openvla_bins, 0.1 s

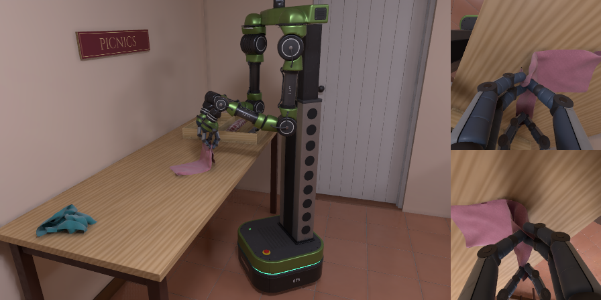R -104 -55 1902, 13 96 26, 92 -21 33, 0, tips 0 -7 145, 12 4 147, -12 1 146. L -74 -23 1805, 6 89 45, -97 16 -19, 0, tips 0 8 146, 12 -8 147, -12 -5 148. Base. Camera 726, -3 -94 -34

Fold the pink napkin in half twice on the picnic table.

120 128 126 128 128 128 0 128 128 128 128 128 128 128 128 128 121 128 125 129 129 126 0 128 128 128 128 128 128 128 128 128 128 128 128
